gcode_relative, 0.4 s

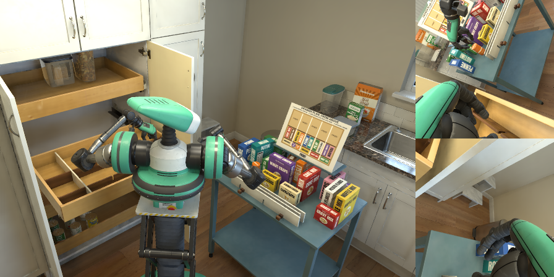R 471 -231 1064, 9 -33 -94, 97 26 0, 24, tips 15 27 124, 23 66 125, 6 66 125, -10 40 65, -21 39 60. L 393 172 1135, 21 4 -98, -17 99 0, 13, tips 15 -27 124, 15 -66 125, 7 -43 74, -10 -41 66, -21 -39 60. Base. Camera -1267 -202 2153, 86 2 -50, 5 -100 4

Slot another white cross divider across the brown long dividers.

T2 G91 G1 X0.0 Y0.0 Z0.0 A0.0 B0.0 C0.0 S13.1
M100 (base) 8.6 -3.6 -12.8
